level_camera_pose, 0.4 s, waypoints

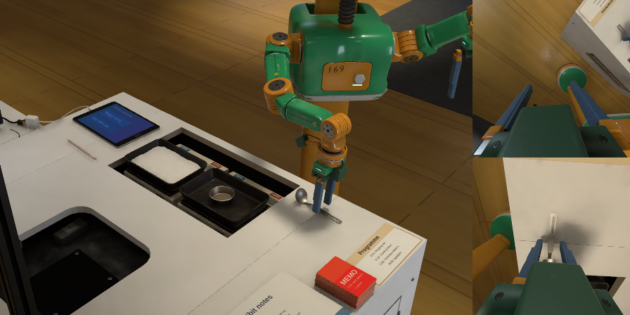R 216 925 1200, -5 100 5, -69 0 -73, 36. L 568 676 1321, 0 100 0, -100 0 -5, 80. Camera 953, 0 55 84, 100 0 0
R554731550495600505431500427036 L642669580500600500400500495080

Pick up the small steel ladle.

R554735550
